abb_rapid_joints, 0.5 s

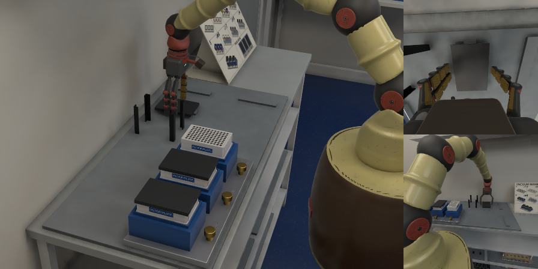R joints 34 43 24 63 1 50 -21, 632 -408 898, 1 0 -100, -25 -97 0, 106. Torso joints 262. Base. Camera 443 1133 1752, 5 -84 -53, -100 -8 3
MoveAbsJ [34.4,42.8,23.5,62.9,0.6,50.1,-20.5], vmax, fine, tool0;
g_MoveTo 105.9;
Set_torso [261.8];
Set_base [0.0,0.0,0.0];

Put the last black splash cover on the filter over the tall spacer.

MoveAbsJ [34.4,42.8,23.5,62.9,0.6,50.2,-20.6], vmax, fine, tool0;
g_MoveTo 80.2;
Set_base [0.0,0.1,0.0];
